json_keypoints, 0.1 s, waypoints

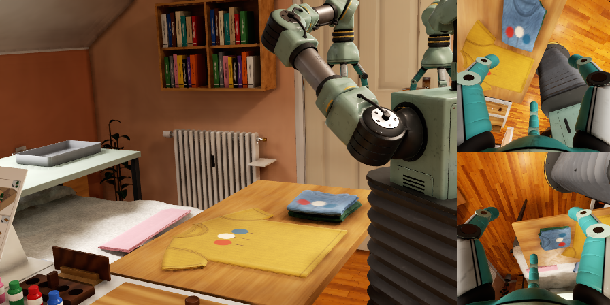R 383 -237 348, 0 0 -100, -1 100 0, 123, tips 0 -70 147, 60 35 147, -60 35 147. L 455 33 375, 0 0 -100, 1 -100 0, 123, tips 0 69 147, 60 -35 147, -60 -35 147. Base. Camera -899 885 558, 92 -34 -21, -35 -93 -5
{"right": {"points": [383.2, -237.3, 467.9, 383.4, -308.5, 347.7, 382.4, -165.6, 348.0], "thumb": [0.0, -69.7, 146.9], "index": [60.2, 34.6, 147.1], "middle": [-60.2, 34.6, 147.1]}, "left": {"points": [455.7, 32.6, 495.0, 456.1, -38.3, 374.8, 454.6, 104.4, 375.2], "thumb": [0.0, 69.4, 146.8], "index": [60.1, -34.6, 146.9], "middle": [-60.1, -34.6, 146.9]}, "base": [0.0, 0.0, 0.000]}

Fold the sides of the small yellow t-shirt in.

{"right": {"points": [381.7, -223.0, 463.6, 381.6, -289.5, 343.5, 381.6, -156.2, 343.6], "thumb": [0.0, -64.9, 146.0], "index": [53.3, 30.8, 146.2], "middle": [-53.3, 30.8, 146.2]}, "left": {"points": [460.8, 46.3, 490.4, 460.8, -19.7, 370.3, 460.7, 112.6, 370.5], "thumb": [0.0, 64.9, 146.9], "index": [52.9, -29.9, 147.0], "middle": [-52.9, -29.9, 147.0]}, "base": [0.5, -0.5, -0.001]}
